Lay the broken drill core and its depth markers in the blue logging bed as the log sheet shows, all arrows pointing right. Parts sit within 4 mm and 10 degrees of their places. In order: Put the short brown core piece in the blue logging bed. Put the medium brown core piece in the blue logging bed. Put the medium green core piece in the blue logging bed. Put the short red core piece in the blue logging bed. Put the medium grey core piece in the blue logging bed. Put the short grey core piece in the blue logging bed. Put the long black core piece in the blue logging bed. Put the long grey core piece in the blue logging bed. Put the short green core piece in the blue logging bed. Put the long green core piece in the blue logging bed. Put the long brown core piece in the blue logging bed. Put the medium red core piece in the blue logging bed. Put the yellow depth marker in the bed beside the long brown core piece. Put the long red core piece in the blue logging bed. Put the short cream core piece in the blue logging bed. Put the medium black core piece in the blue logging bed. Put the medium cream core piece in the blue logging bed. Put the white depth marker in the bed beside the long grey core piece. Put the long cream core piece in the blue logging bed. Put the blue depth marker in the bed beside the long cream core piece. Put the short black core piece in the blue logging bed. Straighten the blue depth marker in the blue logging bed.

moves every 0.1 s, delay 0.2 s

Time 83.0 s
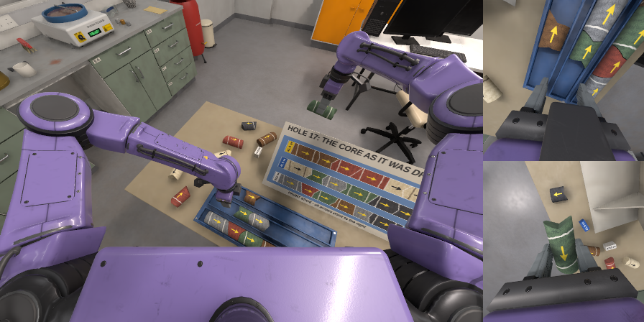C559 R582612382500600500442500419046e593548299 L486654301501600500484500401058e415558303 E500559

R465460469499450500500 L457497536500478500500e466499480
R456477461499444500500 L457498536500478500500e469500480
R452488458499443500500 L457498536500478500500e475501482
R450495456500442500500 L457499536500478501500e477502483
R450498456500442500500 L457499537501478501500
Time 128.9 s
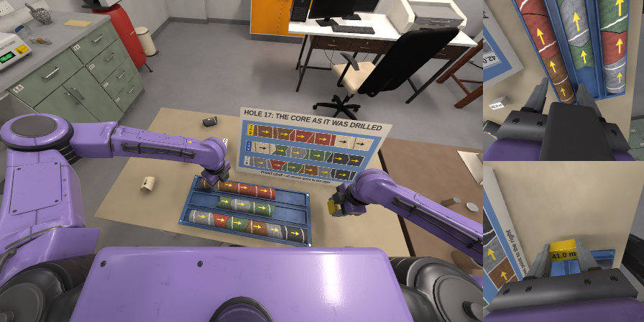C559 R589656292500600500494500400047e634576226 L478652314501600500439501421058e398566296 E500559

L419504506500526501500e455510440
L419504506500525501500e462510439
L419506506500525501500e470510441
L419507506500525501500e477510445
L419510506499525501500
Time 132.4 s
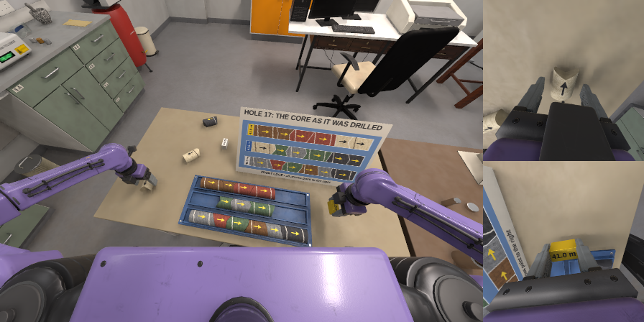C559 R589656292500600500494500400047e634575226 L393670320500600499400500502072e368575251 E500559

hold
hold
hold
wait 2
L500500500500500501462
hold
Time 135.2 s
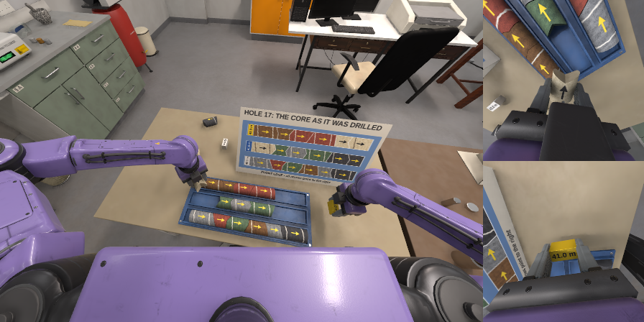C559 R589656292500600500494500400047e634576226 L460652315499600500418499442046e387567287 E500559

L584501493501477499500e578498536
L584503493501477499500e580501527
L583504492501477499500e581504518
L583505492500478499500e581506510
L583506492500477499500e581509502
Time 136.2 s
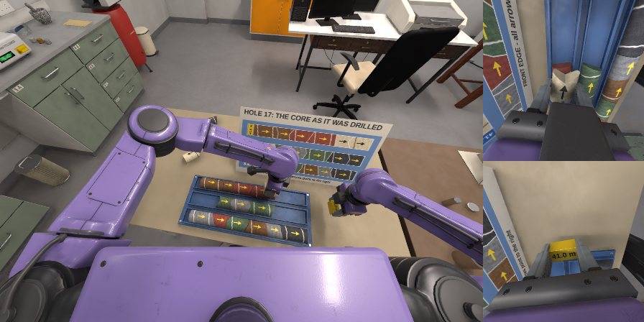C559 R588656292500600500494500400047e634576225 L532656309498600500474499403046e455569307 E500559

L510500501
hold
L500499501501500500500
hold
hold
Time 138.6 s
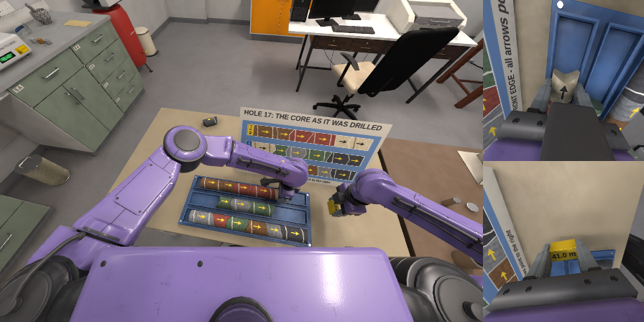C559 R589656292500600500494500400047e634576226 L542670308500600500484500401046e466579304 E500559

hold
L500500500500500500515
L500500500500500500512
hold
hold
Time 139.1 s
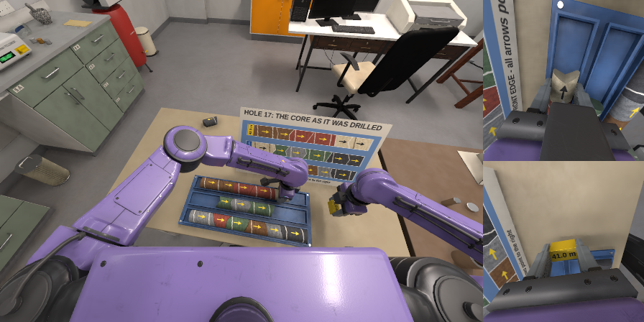C559 R589655292500600500494500400047e634576225 L542670308500600499484500401048e466580304 E500559

L499497500
L499490500
L499482500
L500475499
L497472501500498501500
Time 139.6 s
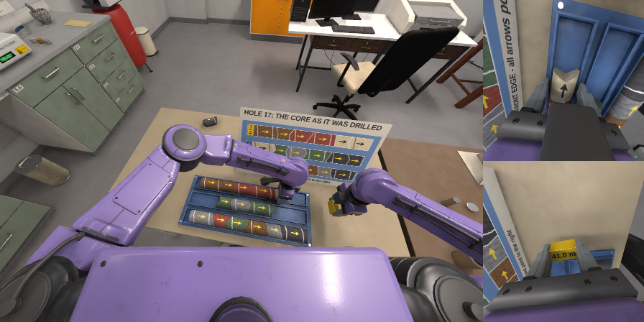C559 R589656292500600500494500400047e634576225 L542668308500600500484500401058e466579304 E500559

L490474505500492501500e488482505
L476480512500481500500e476481508
L457486521500466500500e461478511
L440490529500454500500e449472510
L430492534500446500500e444472507
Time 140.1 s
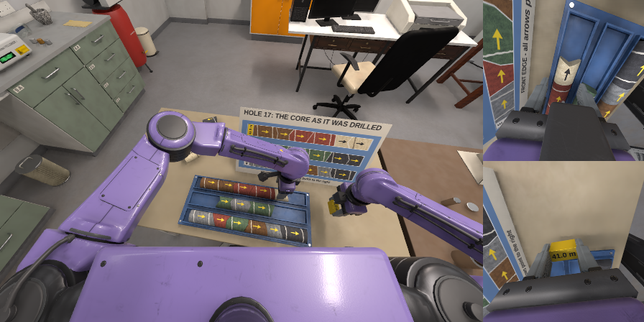C559 R588656292500600500494500400047e634576226 L537657311500600500498500400058e461571306 E500559

L426494535499443500500e443473503
L426495535499442501500e445475498
L426496535499442501500e448478494
L426497536499442501500e451480491
L426498536500442501500e454482488
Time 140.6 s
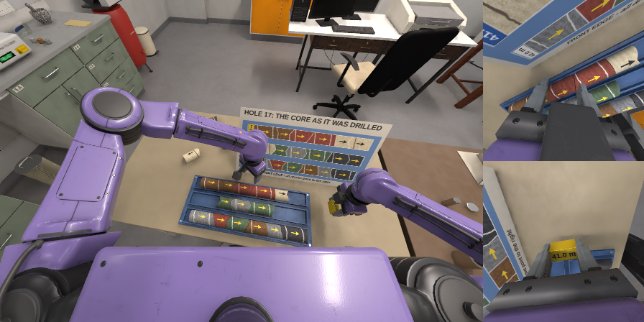C559 R589655292500600500494500400047e634576225 L507654325501600500573500432058e438559308 E500559

L426499536500442501500e458486487
L426499535500442501500e462489486
L426500536500443500500e466492486
L427501535500443500500e470495487
L427502535500443500500e475498489
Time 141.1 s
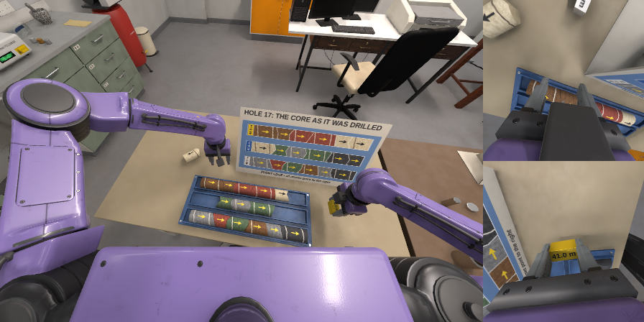C559 R589655292500600500494500400047e634576225 L477653339500600500600500506058e417551303 E500559

L427503535500443501500e479501491
L426504536500443501500e483504493
L427505536500443501500e487508496
L427506536500443500500e491512499
L427507535500443500500e495516502
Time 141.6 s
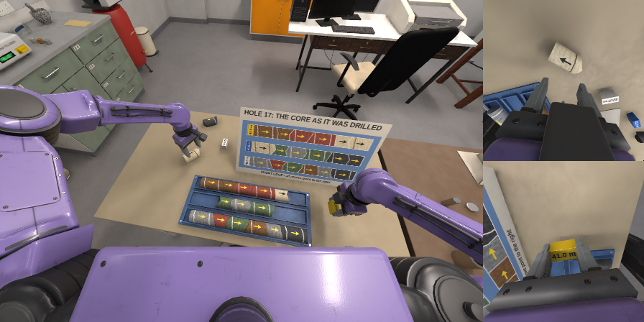C559 R589655292500600500494500400047e634576226 L440654356500600500550500586058e406551297 E500559

L427507535500443501500e498522505
L430508534500445501500
L438508530500451501500
L449507524501460501500
L465505518501472501500
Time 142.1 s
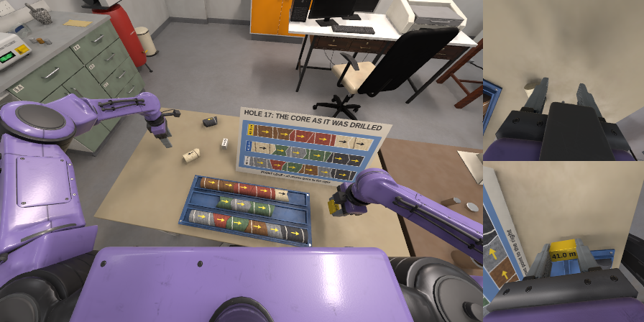C559 R589655292500600500494500400047e634576225 L408658371501600499465501594058e403559299 E500559

L479503511501483501500
R500500499
hold
hold
L500500500
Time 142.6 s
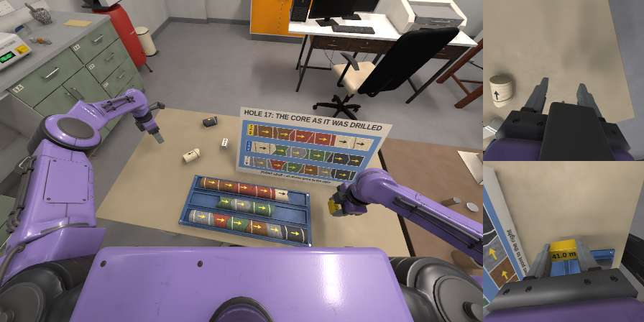C559 R589655292500600500494500400047e634576225 L395659377500600500435500576058e406570301 E500559

hold
B501500497
B504500486
B510500468
R501498500 L502497502 B515499450
R502498501 L504498503 B519499437
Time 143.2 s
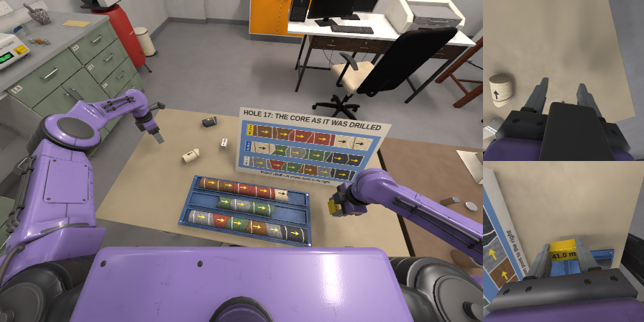C559 R589655292500600500494500400047e634576225 L395659377500600500435500576058e407570303 E500559

B521499431
L502500501 B522499431
R500500499 B520499437
B516499449
L499499498 B510500466
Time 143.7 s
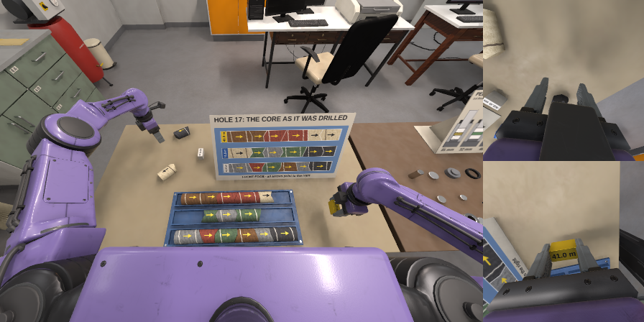C559 R589655291500600500494500400047e634575224 L396659377500600500435500576058e407569301 E500559

L498499498
R498501499 L496501497
R498501499
hold
hold
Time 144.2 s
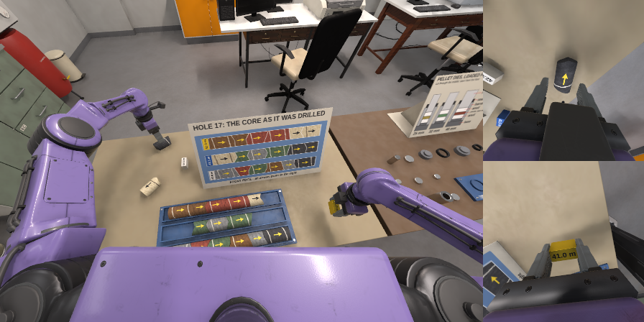C559 R588655291500600500494500400047e634576225 L395659377500600500435500576058e406569301 E500559

hold
L501500500
hold
L500500499
hold
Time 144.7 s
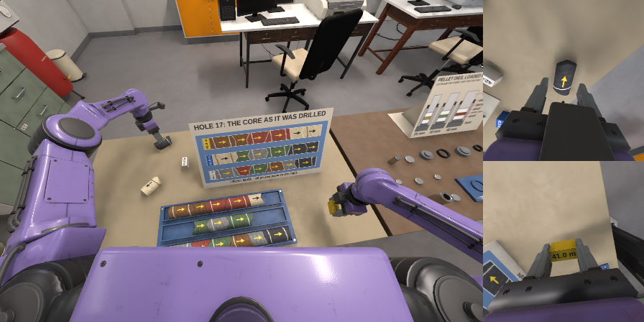C559 R588655291500600500494500400047e634576225 L395659377500600500435500576058e406570301 E500559

hold
hold
L502507502500500500514
L503517504
L504526505
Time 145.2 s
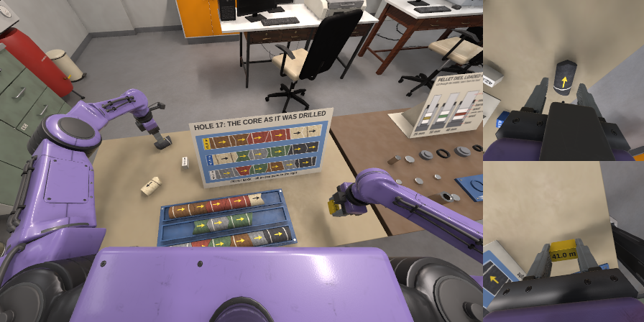C559 R589655292500600500494500400047e634576225 L395659377500600500435500576058e407570301 E500559

L502527504
L501523502
L500516501
L500509500
L500504500
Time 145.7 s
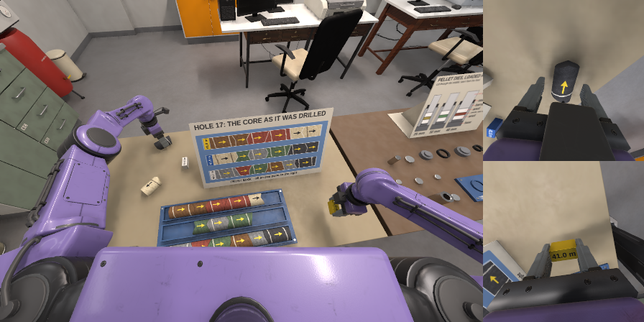C559 R589655291500600500494500400047e634576225 L396669378500600499435501576072e412580303 E500559

hold
hold
hold
hold
hold
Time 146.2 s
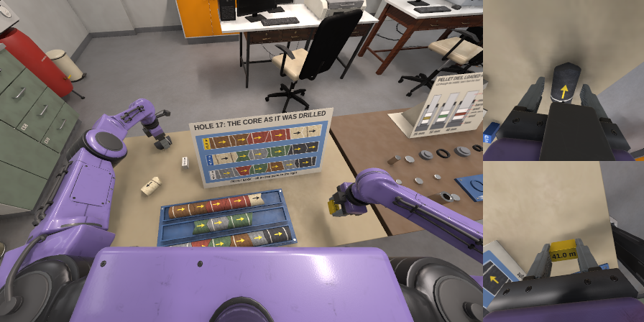C559 R589655292500600500494500400047e634576225 L396671379500600500435500576072e413583303 E500559

L499501500
hold
L499502500
hold
L500501500
L500501500501501500500
hold
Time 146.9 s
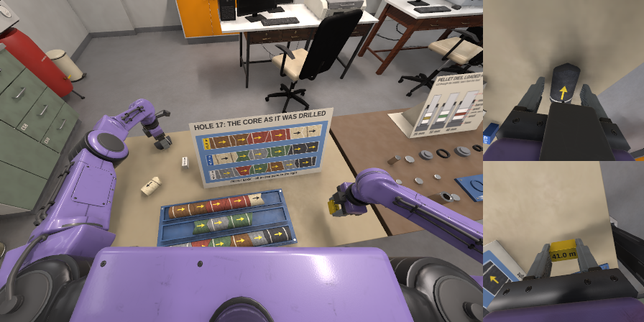C559 R589655292500600500494500400047e634576225 L396672379500600500435500576072e413584303 E500559

hold
hold
hold
hold
L500499500500500500462
hold
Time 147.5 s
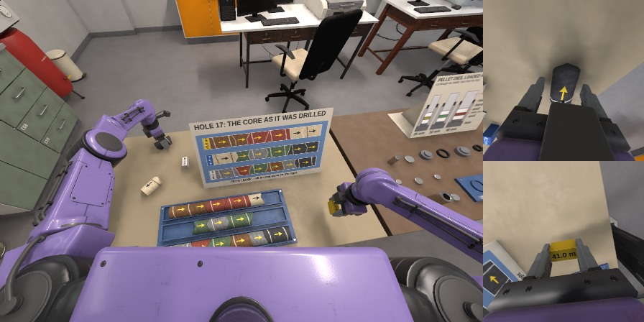C559 R589655292500600500494500400047e634576225 L396672379500600501436499577072e412583303 E500559

hold
hold
L500495500
L500487500
L500475500
L500466499
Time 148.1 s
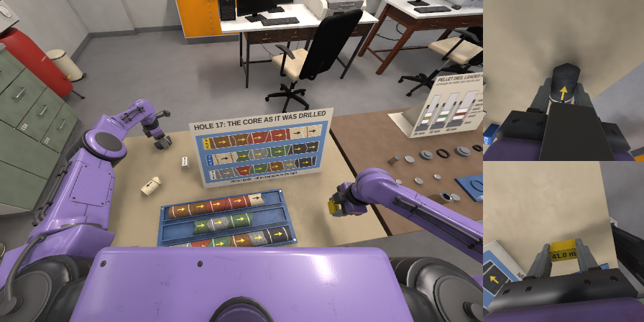C559 R589655292500600500494500400047e634576225 L396672379500600500436500577046e412583303 E500559

L501463495500502500500
L503468487499507500500
L506476472499517500500e472456481
L511484454499528500500
L517488439500538500500
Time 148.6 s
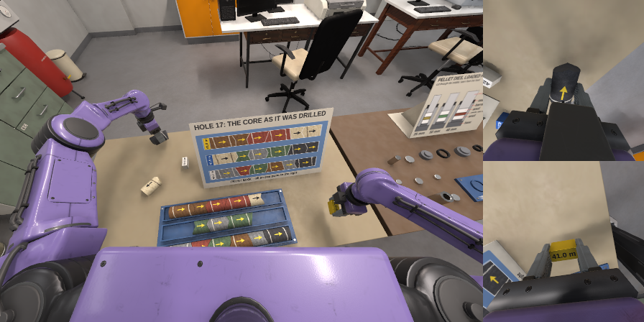C559 R589655292500600500494500400047e634576225 L396659377500600501438499578046e407568302 E500559

L524490429499544500500
L529492425499548500500e466467458
L533494425498549500500e469476458
L536495427499549499500e472485461
L539496430499549500500e479488467
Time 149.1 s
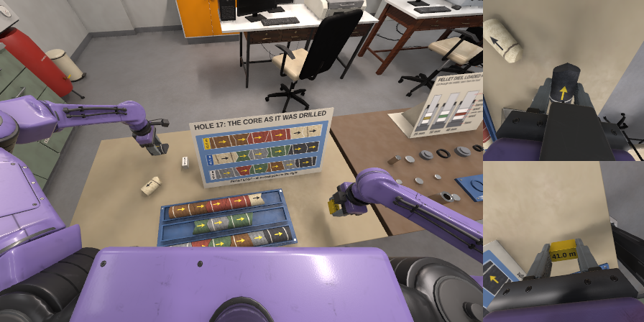C559 R589655292500600500494500400047e634576225 L404654352499600501489499599046e392548286 E500559

L543496432499549500500e485492473
L548497435499549500500e492494483
L553497438499549500500e499494493
L557498442499549500500e507494506
L560499447499549501500e516494519
